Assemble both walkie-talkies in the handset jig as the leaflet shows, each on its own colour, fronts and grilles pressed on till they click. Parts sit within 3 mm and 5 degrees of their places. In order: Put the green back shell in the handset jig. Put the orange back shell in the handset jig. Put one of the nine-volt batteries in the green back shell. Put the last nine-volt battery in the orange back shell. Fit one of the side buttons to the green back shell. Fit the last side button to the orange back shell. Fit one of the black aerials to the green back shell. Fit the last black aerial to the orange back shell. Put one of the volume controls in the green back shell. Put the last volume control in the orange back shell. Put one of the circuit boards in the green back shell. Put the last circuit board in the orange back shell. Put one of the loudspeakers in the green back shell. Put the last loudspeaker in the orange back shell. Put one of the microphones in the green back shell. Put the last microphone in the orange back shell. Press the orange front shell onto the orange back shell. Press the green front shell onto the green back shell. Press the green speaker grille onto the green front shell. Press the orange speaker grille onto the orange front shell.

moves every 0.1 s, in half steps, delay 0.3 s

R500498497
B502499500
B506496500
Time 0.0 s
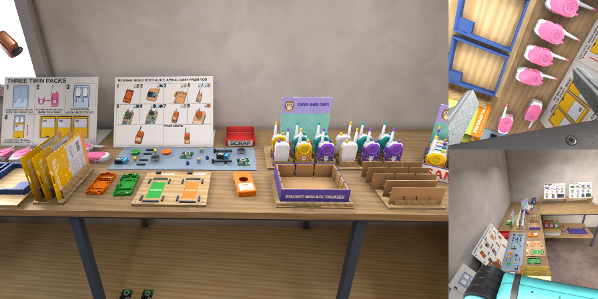C526 R295557493500600500446500584110

B512492500
B518487500
B524482500
B530478500
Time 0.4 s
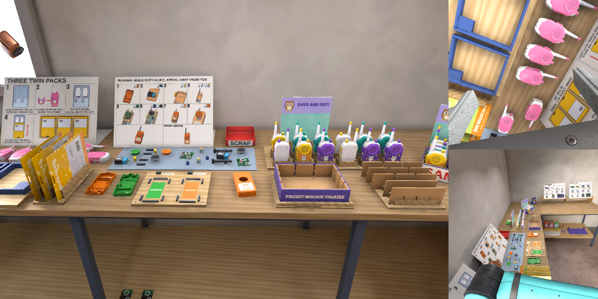C526 R296558493500600500446500584110

B536475499
B542472499
B546468499
B550465500
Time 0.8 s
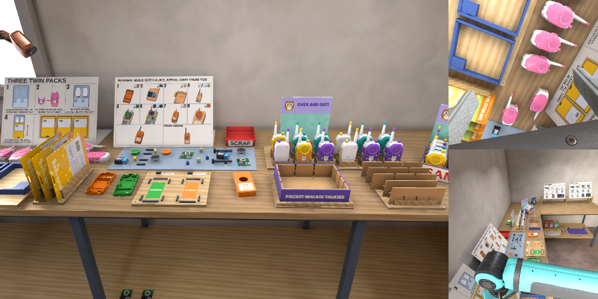C526 R309557492500600500446500584110

R499496496 B553462500
B557460500
B559458499
B562457499
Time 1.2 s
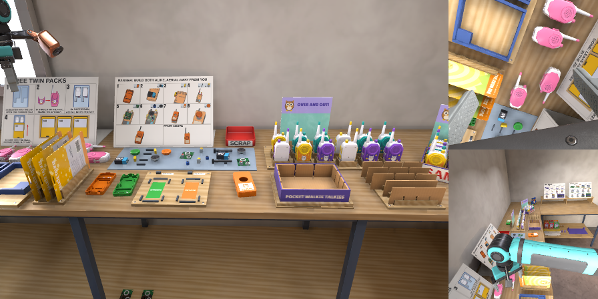C526 R333557491500600500446500584110

B563456499
B563456499
B563455499
B562456499
